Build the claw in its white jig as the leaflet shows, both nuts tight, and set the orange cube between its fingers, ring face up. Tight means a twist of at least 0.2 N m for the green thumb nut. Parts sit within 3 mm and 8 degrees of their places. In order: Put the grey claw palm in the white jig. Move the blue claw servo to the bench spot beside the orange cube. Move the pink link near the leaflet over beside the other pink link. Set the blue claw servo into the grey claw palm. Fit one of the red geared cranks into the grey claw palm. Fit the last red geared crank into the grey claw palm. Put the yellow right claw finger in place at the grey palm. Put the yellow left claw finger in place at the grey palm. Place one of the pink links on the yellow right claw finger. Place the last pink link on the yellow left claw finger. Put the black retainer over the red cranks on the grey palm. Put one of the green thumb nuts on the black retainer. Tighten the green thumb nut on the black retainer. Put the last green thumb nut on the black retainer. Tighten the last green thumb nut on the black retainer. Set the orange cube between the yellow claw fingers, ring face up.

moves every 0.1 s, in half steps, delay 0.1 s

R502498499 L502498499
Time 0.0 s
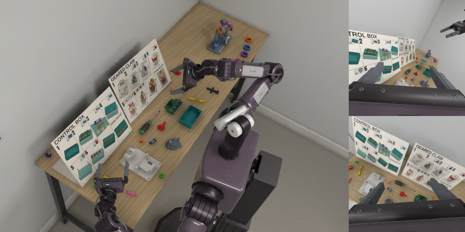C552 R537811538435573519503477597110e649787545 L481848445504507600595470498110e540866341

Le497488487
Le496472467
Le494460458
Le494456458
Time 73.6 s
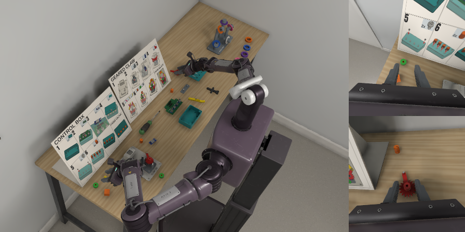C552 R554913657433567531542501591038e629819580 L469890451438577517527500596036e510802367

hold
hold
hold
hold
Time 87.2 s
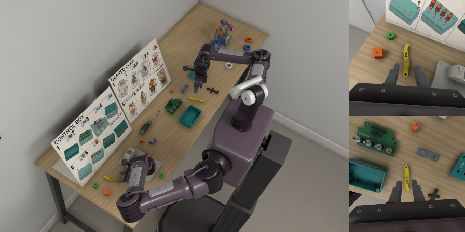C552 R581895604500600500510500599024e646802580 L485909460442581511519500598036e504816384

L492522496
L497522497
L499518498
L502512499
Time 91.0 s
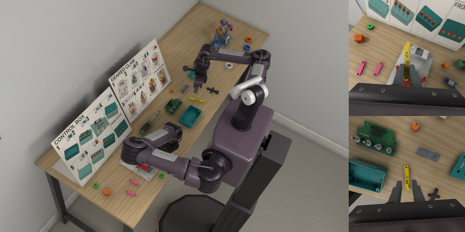C552 R581895604500600500510500599024e646802580 L509894485442581512519499598012e502800434

L506514560500502500500e533480564
L503522541e526494546
L504524520e516504528
L502522506
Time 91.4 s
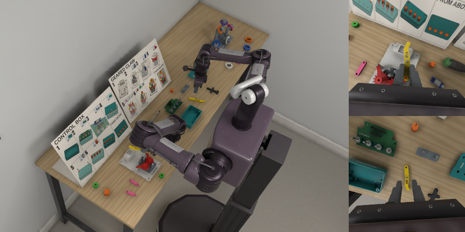C552 R580895604500600500510500599024e646802580 L511898497442580512520500598012e509795449

hold
L502502499
hold
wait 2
L503500497499500498500
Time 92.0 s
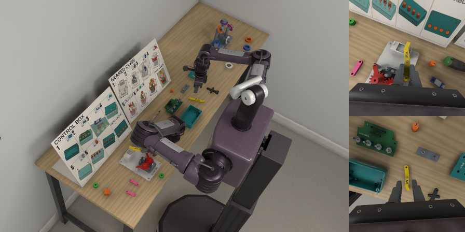C552 R581895604500600500510500599024e646802580 L511900498442581512520500598012e510797451

L503502497
L500504497
L500506497
L502506499
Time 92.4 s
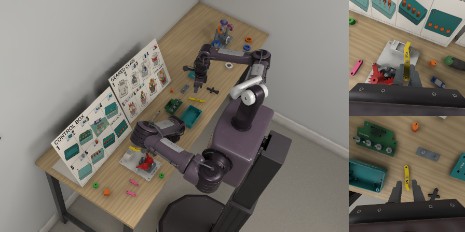C552 R581895604500600500510500599024e646802580 L511902498443581511520500598012e510797451

L502504499
L502504496
L502506496
L500506497
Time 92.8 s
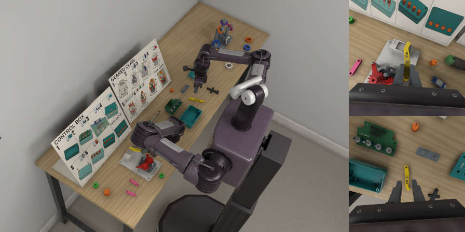C552 R581895604500600500510500599024e646802580 L511903498443581511520500598012e510798451

L502506499
L502506499
L502504499
hold
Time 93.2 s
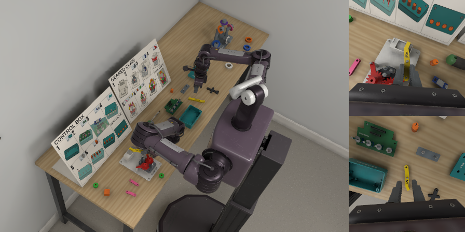C552 R581895604500600500510500599024e646802580 L511904498442581512520500598012e510799451

L502500496
hold
hold
R502516496502500499513 L500500497499500498520
R502534496
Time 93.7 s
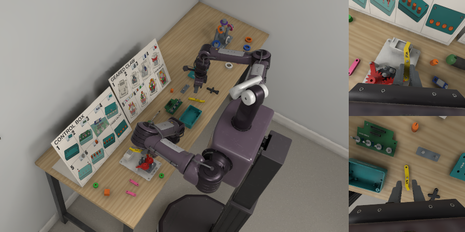C552 R581896604500600500510500599024e646802580 L511904498442581512520500598012e510799451

R502548499
R502552499
R500546497
R502534496
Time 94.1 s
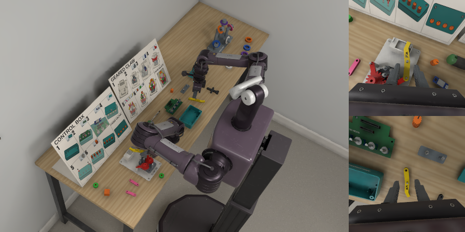C552 R581907604501600500510500599037e644806580 L511905498443581511520501598032e510799451

R503516497
L503496497
R500498497 L502480499
L499464496
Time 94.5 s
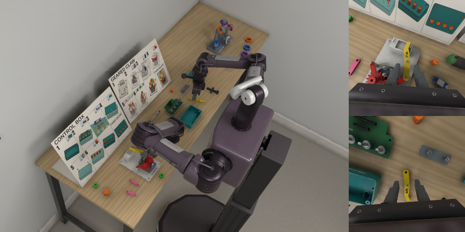C552 R581910604500600500510500599037e643809580 L511903498443581511520501598032e510798451

L489456481501502502500
L478456461
L463462440501504502500
L454472424501506504500e469456429
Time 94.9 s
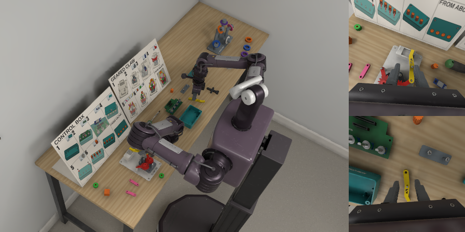C552 R581910604500600500510500599037e643809580 L507895493442581513522500598032e507793446

L451478416501506504500
L448482416501506504500e470478392
L446484414501506504500e473498358
L447486412502506506500e485512335
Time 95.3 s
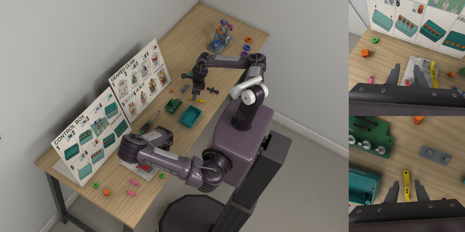C552 R581910604500600500510500599037e643809580 L496890475441579516526500596032e500785426

L448486413502506506500e507516322
L448486410501508504500e532512314
L448488413501508504500e560512322
L449488417502506506500e575524338
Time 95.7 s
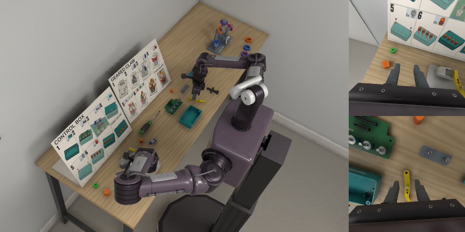C552 R581910603500600500510500599037e643809580 L482887454439576520531500595032e504788378

L453492425501506504500e583530368
L458500431503506503500e580528399
R502500499 L466512447e556524440
L478520464e531522469
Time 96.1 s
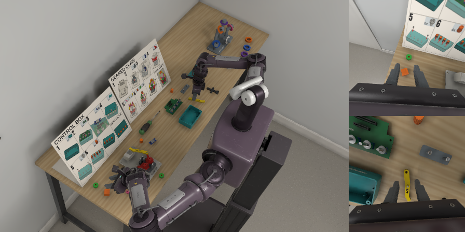C552 R581910603500600500510500599037e643809580 L473887440438575523534499594032e517793358

L489514481
hold
hold
L503500497498500501500
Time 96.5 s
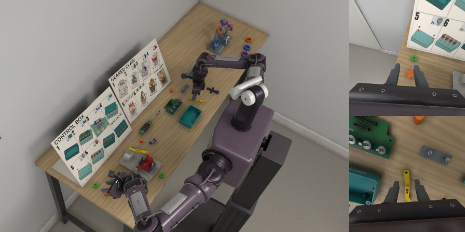C552 R581910604500600500510500599037e643809580 L471890437438575524535499594032e521796353

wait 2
L502498499
hold
R502504499
R502514499
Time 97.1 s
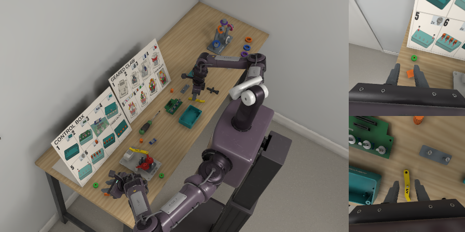C552 R581910604500600500510500599037e643809580 L471890437437574523535500594032e521796353

R503520497
R504520499
R502518499
R500514497
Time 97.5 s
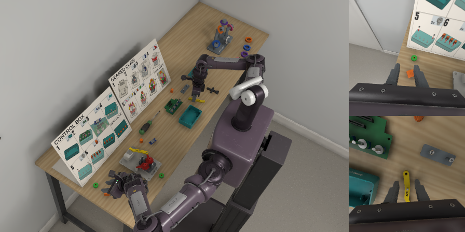C552 R581915604500600500510500599037e642811580 L471890437437574523535500594032e521796353

R502508499500500500500
hold
hold
hold
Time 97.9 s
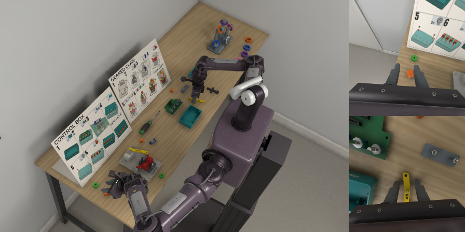C552 R581917604501600500510500599037e642812580 L471889437437574523535500594032e521796353

R502498499500500500464
hold
hold
hold
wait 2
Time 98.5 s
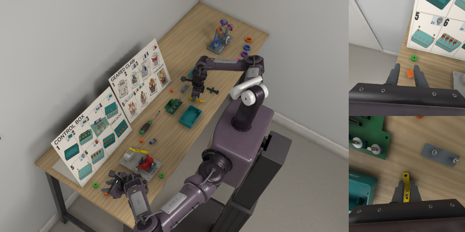C552 R581917604501600500510500599013e641812580 L471890437437574523535500594032e521796353

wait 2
R500490497
R500474497500498500500
R502458499500492500500
R502444499500486500500
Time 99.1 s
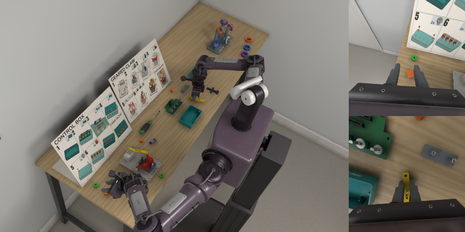C552 R581913604501600500509500600013e643809580 L471890437437574523535500594032e521796353

R500432497500480500500
R499418493500476500500
R489418478500470500500
R476430455500466500500
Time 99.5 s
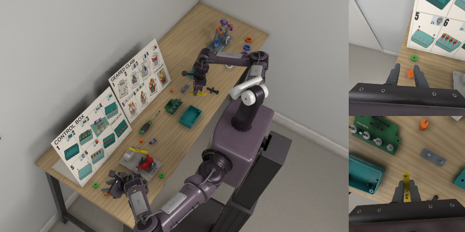C552 R581900603500600500495500600013e645804580 L471889437437574523535500594032e521796353

R464448439499464498500
R457468429499464498500
R454484426500464500500e462516508
R457492427500464500500e456502510
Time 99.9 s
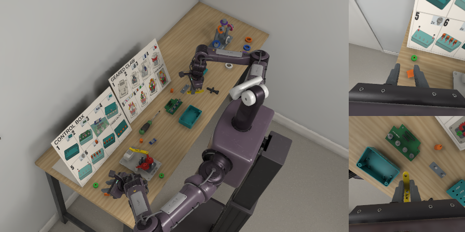C552 R572888589501600500465500594013e641805581 L471890437437574523535500594032e521796353

R458496428500464500500e451502510
R459500430500464500500e447506508
R459500430500464500500e444500508
R459498433498464501500e441502505
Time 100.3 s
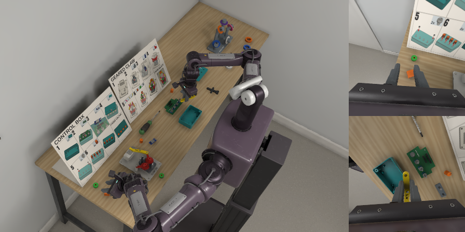C552 R563887576501600501444500583013e634805583 L471889437437574523535500594032e521795353

R460498434498464501500e439504502
R463500434500464500500e435500500
R462498433500464500500e433498498
R460498434500464500500e431496495
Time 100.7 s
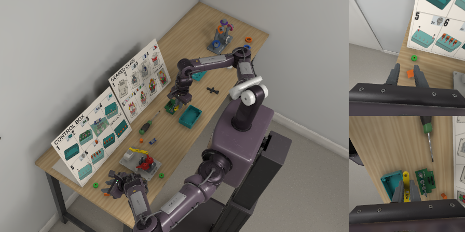C552 R553887561500600501423500564013e621805584 L471890437437574523535500594032e521795353

R462500436500464500500e428488492
R462498436498464501500e427480488
R462498436498464501500e426476484
R462498436500466500500e422470479
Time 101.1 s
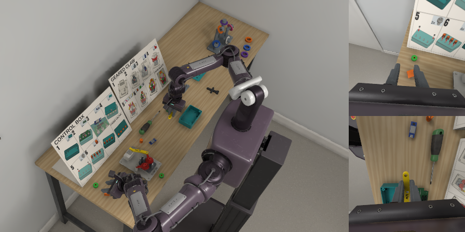C552 R544887547500600500408500540013e606802583 L471890437437574523535500594032e521796353

R462498436500466500500e419468472
R462498436500464500500e421462467
R462498436498464501500e425460461
R462500433498464501500e429474455 Le498502504
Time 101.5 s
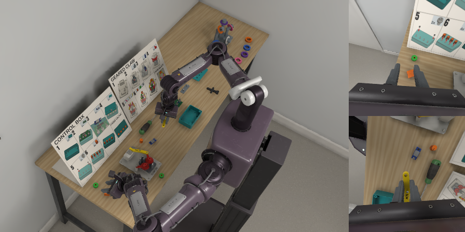C552 R535887533500600501401500514013e588795577 L471890437437574523535500594032e521796353

R462500433500464500500
R459498433500464500500
R457496429498464501500e435480437
R458500428498464501500e436476433 Le493498504
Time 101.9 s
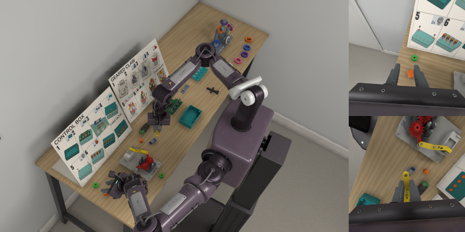C552 R525887518501600501401501486013e573791567 L471890437437574523535500594032e522796353

R457498427500464500500
R454498424498464501500
R452502421498464501500
R450508419500464503500
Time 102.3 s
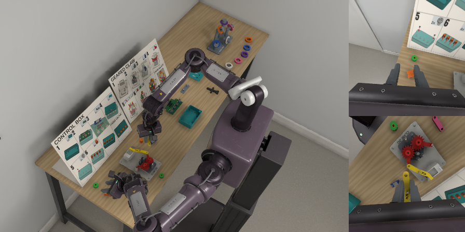C552 R513888500500600500410500456013e557788547 L471890437437574523535500594032e521796353

R456520422501468502500
R462532433500472500500
R472542451498480501500
R484546472498490501500
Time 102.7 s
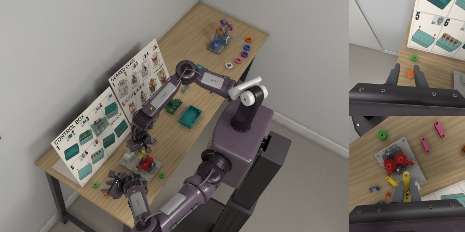C552 R504892485501600501422501438013e550791533 L471890437437574523535500594032e521796353

R493542488
R499534496
R503520500
R504508502
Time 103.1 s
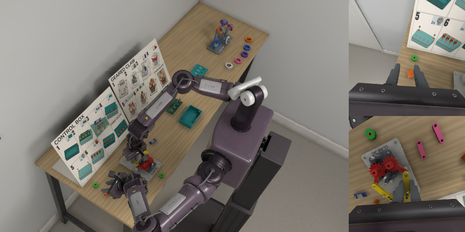C552 R501901481500600500425500434013e548797526 L471890437437574523535500594032e521796353

hold
hold
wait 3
R504498505
hold
